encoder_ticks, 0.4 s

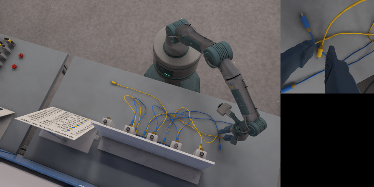R joints -63 50 62 -18 83 -106, 387 538 68, 15 -36 -92, -14 -93 34, 26. Torso joints 50. Base. Camera 866 412 1437, -27 -26 -93, -60 80 -5
1330,2621,2753,1847,2993,845,26,50,0,0,2048

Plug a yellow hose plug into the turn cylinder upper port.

1330,2623,2762,1848,2980,850,26,50,0,0,2048
